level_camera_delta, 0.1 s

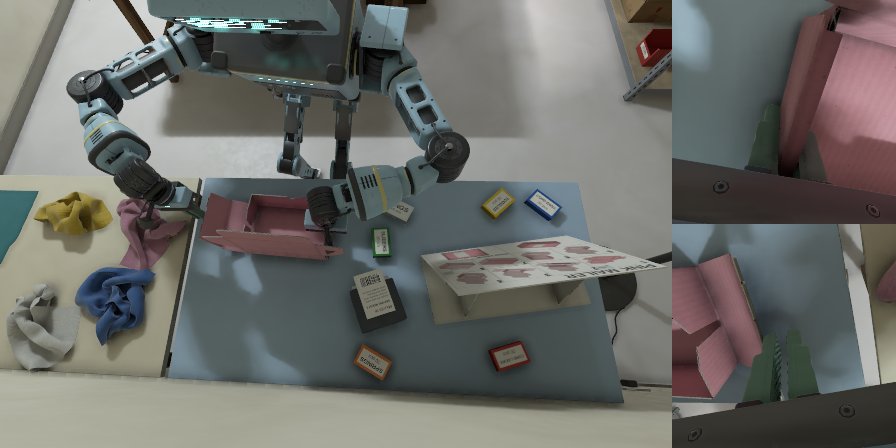R -441 885 355, 29 96 -6, -95 29 12, 7. L -76 957 314, 0 100 -1, -100 0 10, 9. Base. Camera 980, -6 94 34, 100 6 0

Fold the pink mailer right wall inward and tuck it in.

R524479495504496498528 L503515501502500499498 B500500500
